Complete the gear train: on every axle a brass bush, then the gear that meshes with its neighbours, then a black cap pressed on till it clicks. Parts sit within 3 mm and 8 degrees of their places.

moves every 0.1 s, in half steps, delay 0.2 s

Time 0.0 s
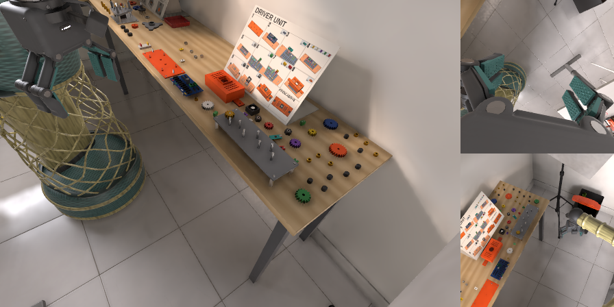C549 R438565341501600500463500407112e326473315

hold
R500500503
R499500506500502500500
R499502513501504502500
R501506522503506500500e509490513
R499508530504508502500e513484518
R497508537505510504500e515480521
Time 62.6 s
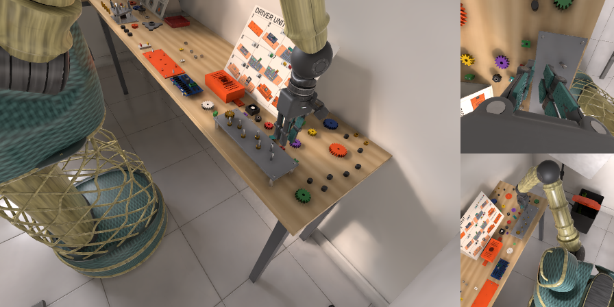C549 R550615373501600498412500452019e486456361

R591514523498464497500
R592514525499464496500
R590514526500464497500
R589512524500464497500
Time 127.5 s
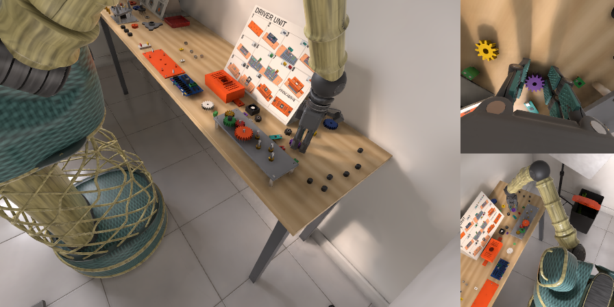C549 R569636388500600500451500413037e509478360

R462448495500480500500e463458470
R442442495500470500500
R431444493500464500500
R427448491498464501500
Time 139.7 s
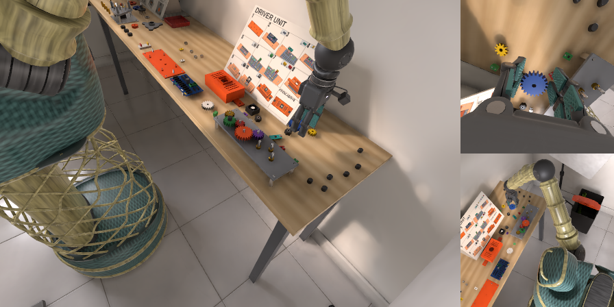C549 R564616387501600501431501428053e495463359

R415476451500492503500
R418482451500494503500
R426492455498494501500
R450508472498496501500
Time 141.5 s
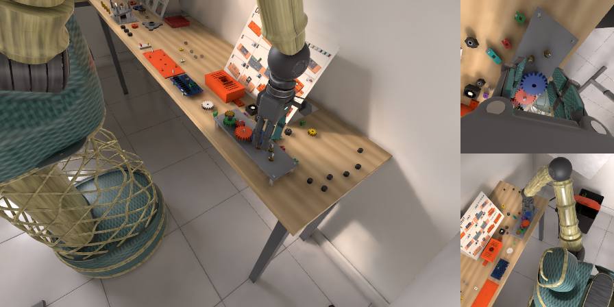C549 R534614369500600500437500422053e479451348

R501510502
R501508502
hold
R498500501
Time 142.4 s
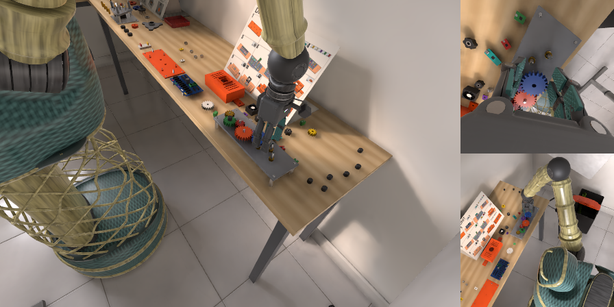C549 R534616370500600500437500422053e481452349

R498514501
R498516501
R500516500
R500514500
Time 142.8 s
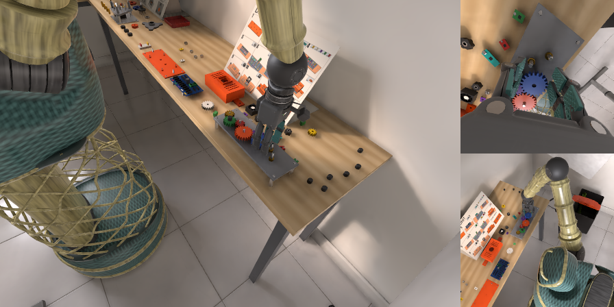C549 R534619370500600500437500422053e483454350

R498512501
R498506501
hold
hold
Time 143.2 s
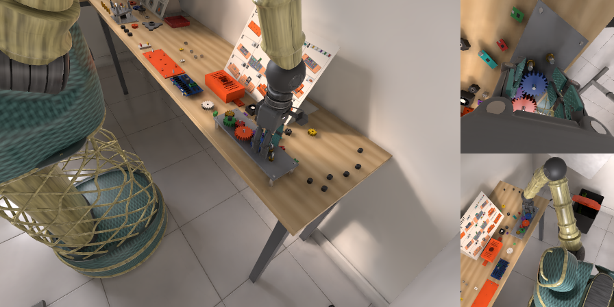C549 R534622370500600500437500422053e485456351

R500500500500498500510
R500500500498498501509
hold
hold
hold
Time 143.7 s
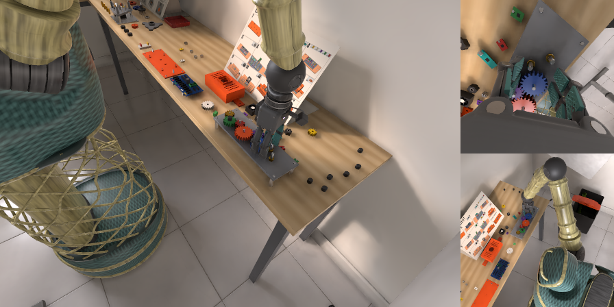C549 R534622370500600500438500422063e486456351

hold
R498480501
R504462505
R530458521502494499497
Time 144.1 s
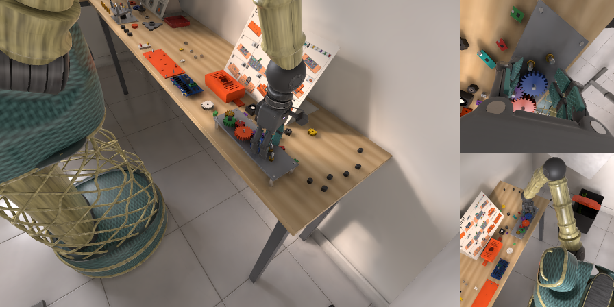C549 R534622370500600500438499422062e486456351

R561470537500486500496e510510490
R584492551500480500500e536528499
R590508553500480500497e552540507
R589512554500480500500
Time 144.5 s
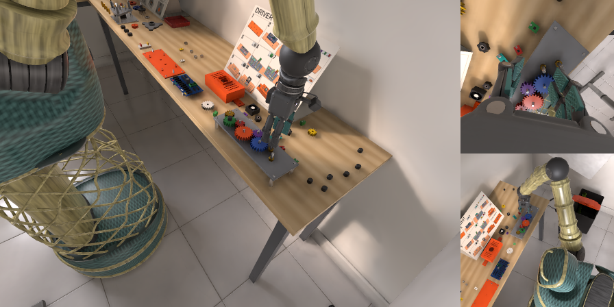C549 R543614375500600500443500418058e483454349

R589512554500480500500
R589514554502478499500
R589516554502478499495
R589520554502480499500e556558516
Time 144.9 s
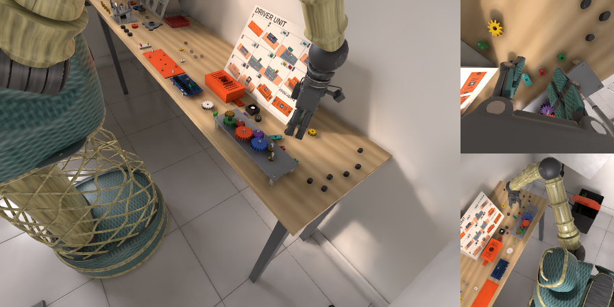C549 R563617387499600499457499410055e495464353

R587524553500480497500e556564516
R581534547500480497500
R568544542502482499500
R542546527502488499500
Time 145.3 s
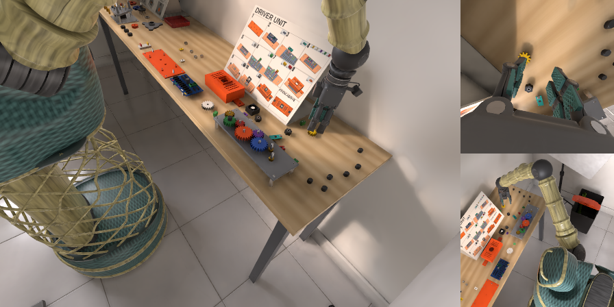C549 R582622399499600499472499404050e508477357

R518540512500492497497
R502526503500496497497
R498512501
hold
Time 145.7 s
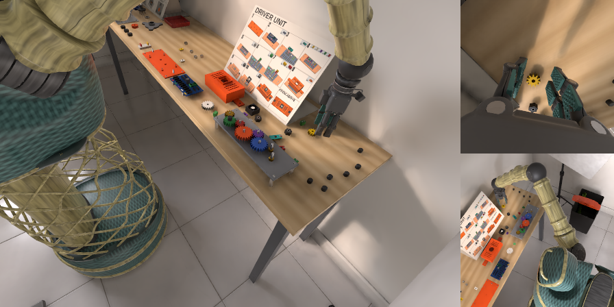C549 R590631403499600499480499402047e516489361

R499502498
hold
hold
hold
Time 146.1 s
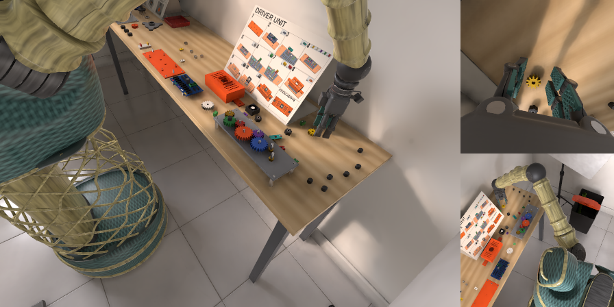C549 R590632403500600499480499402047e516490362

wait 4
R498506501502502499500
R497514502
R498516501
R498512501
R498506501
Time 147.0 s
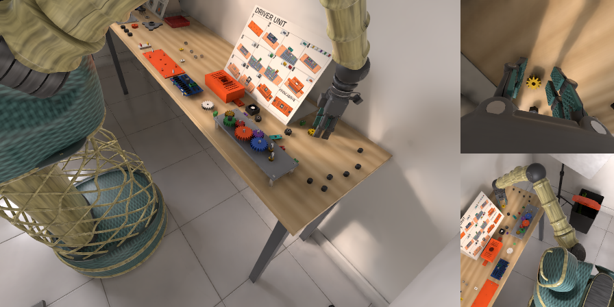C549 R590634403500600500479500402047e517490362

hold
hold
R500498500500500500460
R500498500500500500460
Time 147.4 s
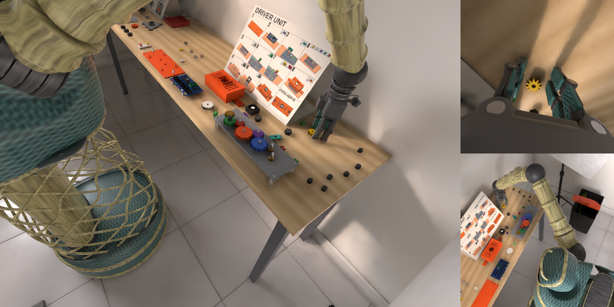C549 R590636404500600500479500402047e517491362

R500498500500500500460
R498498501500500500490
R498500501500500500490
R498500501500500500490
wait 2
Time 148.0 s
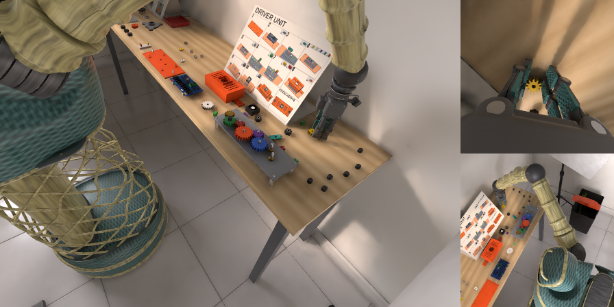C549 R590636404500600500479500402030e517491362

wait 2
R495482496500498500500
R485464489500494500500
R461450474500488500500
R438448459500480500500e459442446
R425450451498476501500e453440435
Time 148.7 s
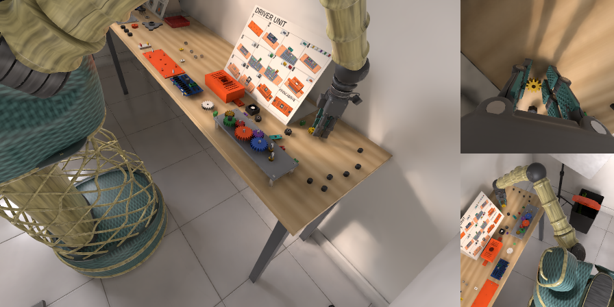C549 R589632402500600500481500402030e516488360

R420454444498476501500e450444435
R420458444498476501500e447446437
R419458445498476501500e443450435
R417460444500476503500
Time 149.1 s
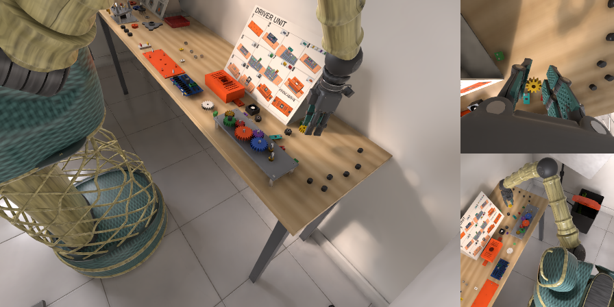C549 R574622392501600501497501400031e505475347

R417462444500476503500
R420468444498478501500
R426476450497480502500e445470448
R449498468497486502500e473488466
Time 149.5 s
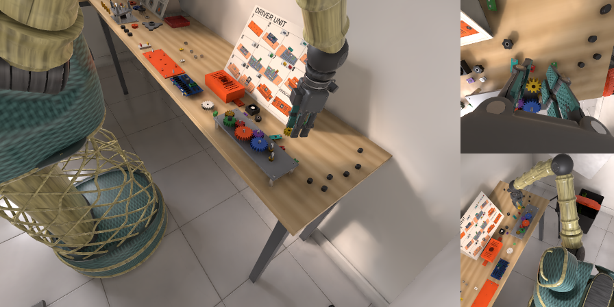C549 R554612379501600501517501402030e489462330

R475518483498492501500e497502490
R493522493e508506501
R497512500e507504503
R497502500e504502502
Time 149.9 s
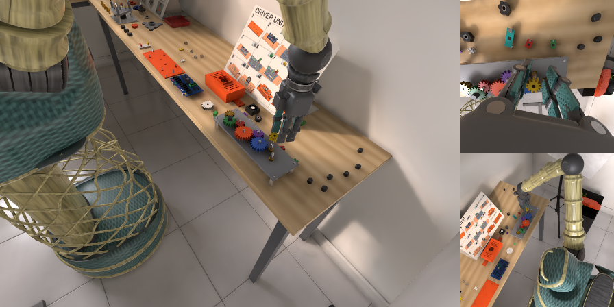C549 R545612372501600500526500403030e485461325

Re501500502
hold
hold
R498500501
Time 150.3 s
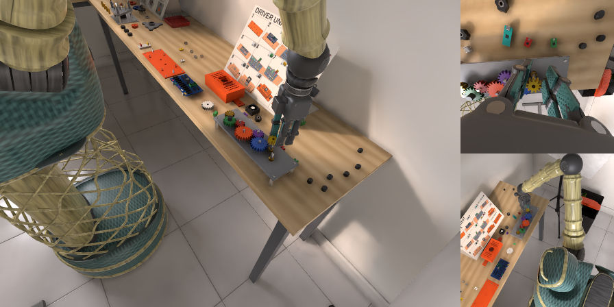C549 R545614372500600500526500403030e486462326

hold
hold
R498500501
hold
hold
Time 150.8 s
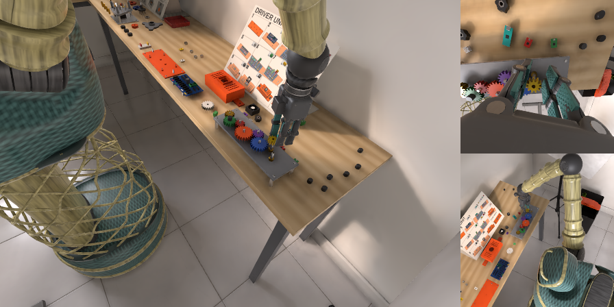C549 R545614372500600500526500403030e486462326

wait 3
R502502503500498500500
R505506504
R504508502
R501506502
hold
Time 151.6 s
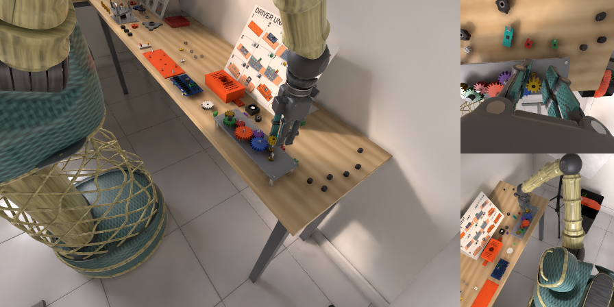C549 R545614373500600500527500404030e487462326

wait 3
R500500500
hold
hold
R499500498
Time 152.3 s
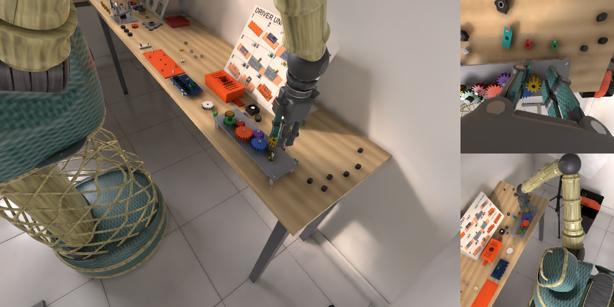C549 R546615373500600500527500404030e488463327

hold
R498504501
R498508501
R500512500
R500516500
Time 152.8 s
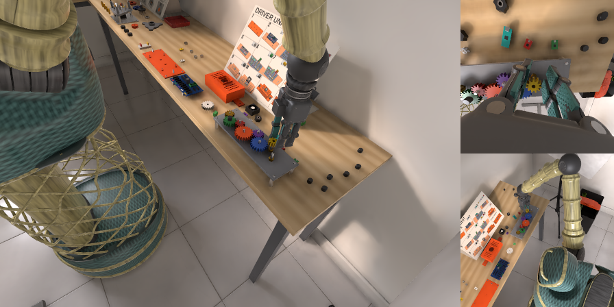C549 R545616372500600500527500404030e488463327

R500516500
R500514500500500500500
R500512500
R500512500
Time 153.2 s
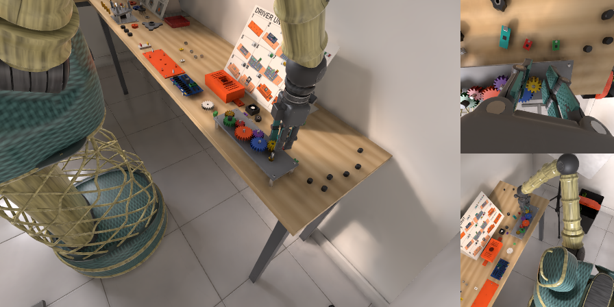C549 R545619372500600500527500404030e490464328

hold
hold
hold
R500500500500500500510
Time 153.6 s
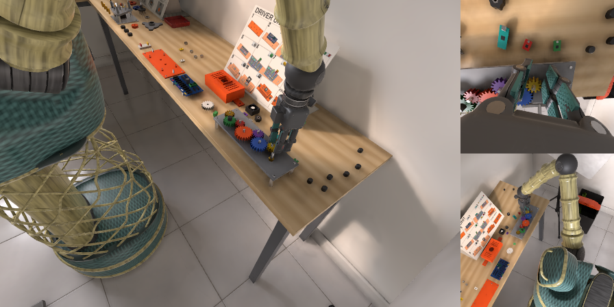C549 R545622372500600500527500404030e492465329

R500500500500500500509
hold
hold
hold
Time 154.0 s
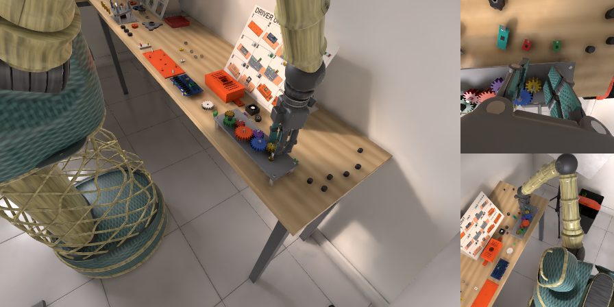C549 R546622372500600500527500404039e492465329

hold
R500480500
R495460504500502500503
R478446521500516500500
R459446542500530500506e457454539
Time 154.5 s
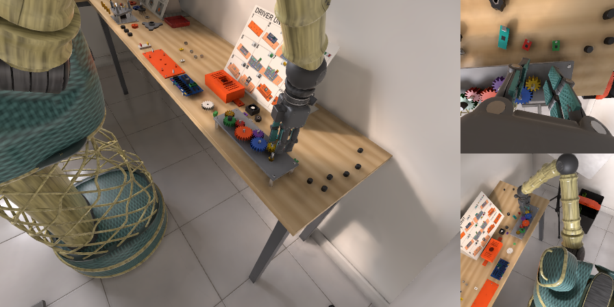C549 R546619372500600500527500404039e491465328

R444464563500538500500e462452567
R434488572498542501507e472460592
R429502576498544501500e476468604
R427508577500544500504
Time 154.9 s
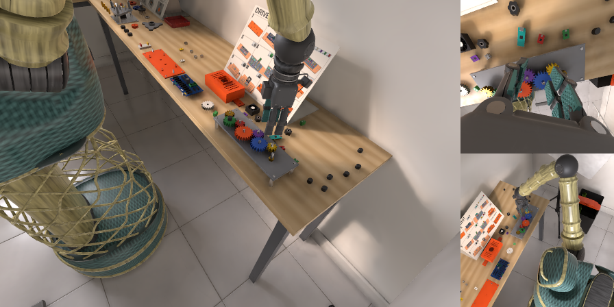C549 R536610382500600500504500400047e482455336

R426510578502544499500
R426510578501544502503
R427510577501544502500
R429510576503544500503
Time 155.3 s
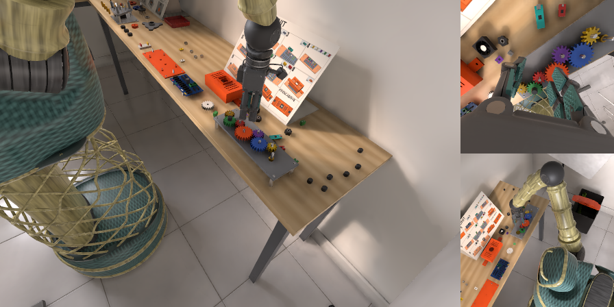C549 R520612398501600499470500404055e476449361

R427512577503544500500e466496586
R427516577501544502503e466500586
R429524576501544502500e468508589
R432534574503544500503e477516591
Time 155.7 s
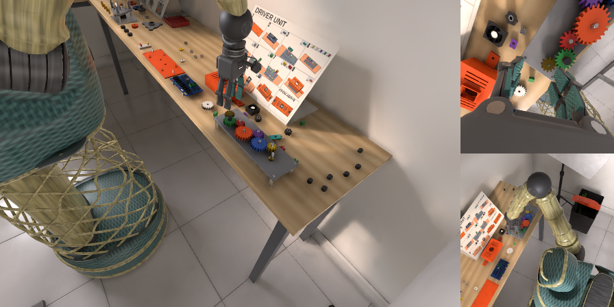C549 R505614415500600499441500419061e467446383

R443550561503542500500e496530587
R457562543501538502500e515540578
R476560525501528502500e527540554
R493544510503514500500
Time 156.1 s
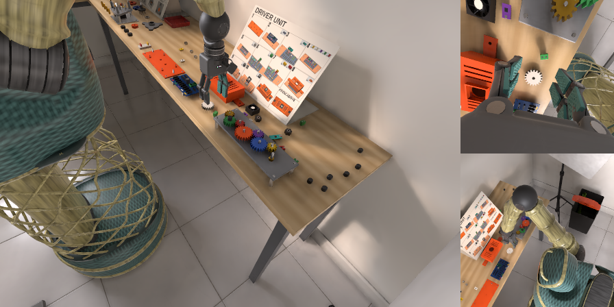C549 R492623428500600499418500443065e461450404

R498526501
R499514498
R498506501500500500500
hold
